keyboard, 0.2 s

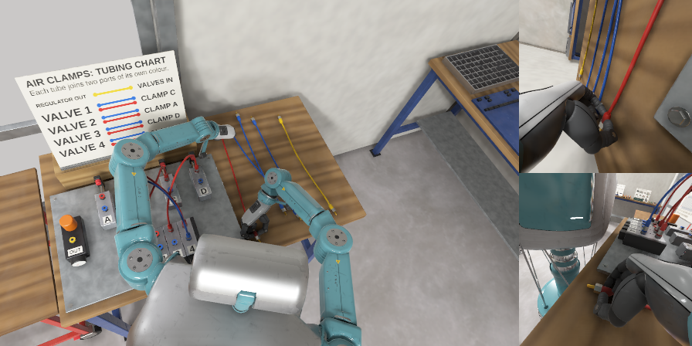R 128 1128 402, 20 87 -45, -93 3 -37, 3, tips 18 34 106, 18 60 107, 6 43 74. L -11 1125 809, -17 86 47, -96 -3 -29, 3, tips 17 -33 107, 18 -59 108, 6 -44 74. Base. Camera 1125, 11 86 50, 99 -12 0

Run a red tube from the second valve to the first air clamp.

R> a1 r7 x3 thumb 3 14 -8 index 3 -12 -8 middle 0 0 -3 L> r7 s1 x3 thumb 2 -16 -8 index 3 13 -8 middle 0 0 -2
